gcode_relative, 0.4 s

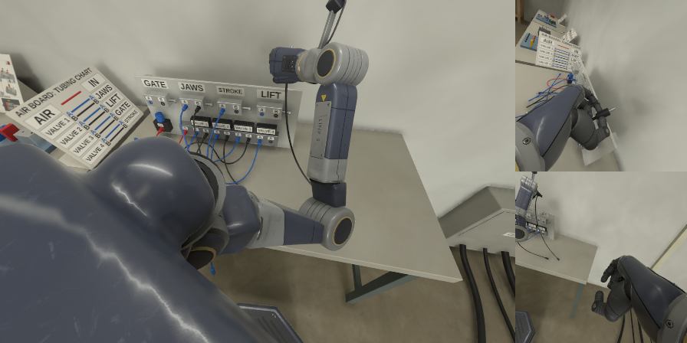R 381 -475 1270, 1 45 -89, 82 51 26, 10, tips 17 29 106, 18 64 108, 6 44 74, -10 40 66, -21 39 59. L 525 448 1289, 75 51 -41, 57 -82 2, 2, tips 19 -34 106, 19 -58 108, 7 -45 63, -10 -43 56, -22 -42 51. Base. Head 50 50. Camera 83 56 1516, 41 49 -77, 77 -64 0

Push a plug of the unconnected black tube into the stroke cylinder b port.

T1 G91 G1 X0.0 Y0.3 Z0.1 A0.0 B0.0 C0.0 S9.4
T2 G91 G1 X-0.5 Y1.6 Z0.5 A0.0 B0.0 C0.0 S0.0
